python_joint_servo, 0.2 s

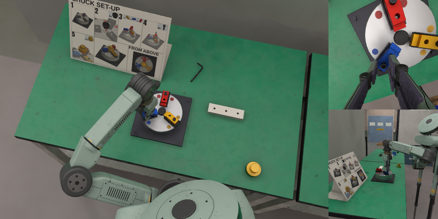R joints -76 114 66 118 57 98 -5, 588 55 969, 0 0 -100, -70 -71 0, 22. Torso joints 568. Base. Camera 124 72 2256, 34 -7 -94, -16 -99 1
arm.servo_j([-1.323, 1.984, 1.148, 2.059, 1.002, 1.712, -0.089])
arm.gripper.move(0.022)
torso.move(0.568)
base.move(0.000, 0.000, 0.000)

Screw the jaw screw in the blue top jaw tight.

arm.servo_j([-1.334, 1.994, 1.152, 2.064, 0.997, 1.700, -0.613])
